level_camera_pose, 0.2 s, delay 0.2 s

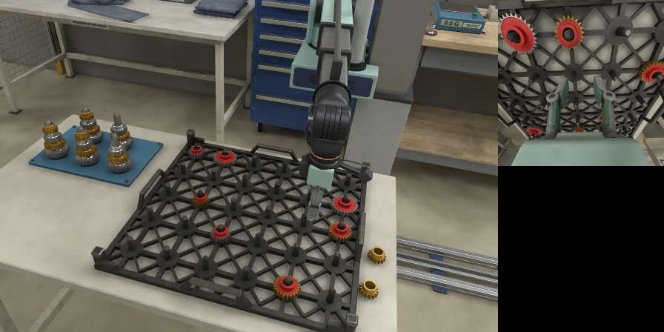R 177 634 695, -1 100 0, -28 0 -96, 43. Base. Camera 736, 2 60 80, 100 -4 0
R544658424499600500472500404043 B500500500

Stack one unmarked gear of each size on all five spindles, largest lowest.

R572662412500600500472500404043
